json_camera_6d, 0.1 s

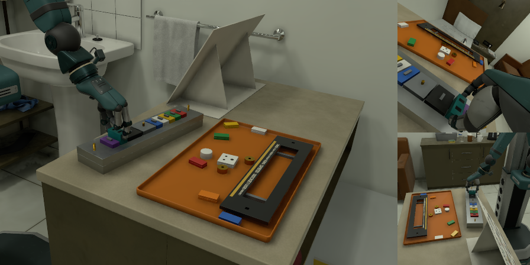R -194 -3 938, 4 84 54, 79 31 -53, 25, tips 15 19 124, 16 73 125, 6 45 62. Base. Camera 475, 6 -90 -43
{"arm": {"position": [-0.194, -0.003, 0.938], "rotation": [0.616, -0.446, 0.649, 0.787, 0.309, -0.535], "gripper": 0.025, "thumb": [0.015, 0.019, 0.124], "index": [0.016, 0.073, 0.125], "middle": [0.006, 0.045, 0.062]}, "base": [0.000, 0.000, 0.000]}

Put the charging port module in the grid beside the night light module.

{"arm": {"position": [-0.195, -0.001, 0.940], "rotation": [0.616, -0.447, 0.649, 0.787, 0.310, -0.533], "gripper": 0.010, "thumb": [0.017, 0.039, 0.119], "index": [0.018, 0.052, 0.119], "middle": [0.006, 0.045, 0.062]}, "base": [0.000, 0.000, -0.001]}
